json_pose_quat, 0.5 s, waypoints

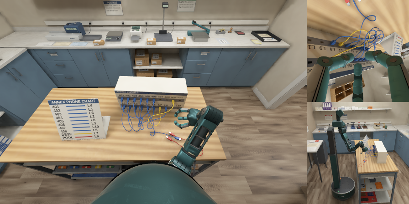R 483 -142 208, 39 63 -67, -29 78 56, 23, tips 0 -18 152, 22 13 152, -14 8 152. Base. Head 0 50. Camera 107 0 802, 64 0 -77, 0 -100 0
{"arm": {"position": [0.483, -0.142, 0.208], "rotation": [0.240, -0.074, 0.912, 0.325], "gripper": 0.023, "thumb": [0.000, -0.018, 0.152], "index": [0.022, 0.013, 0.152], "middle": [-0.014, 0.008, 0.152]}, "base": [0.000, 0.000, 0.000], "head": [0.000, 0.872]}

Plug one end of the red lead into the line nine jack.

{"arm": {"position": [0.475, -0.150, 0.085], "rotation": [0.245, -0.098, 0.909, 0.323], "thumb": [0.000, -0.017, 0.152]}}
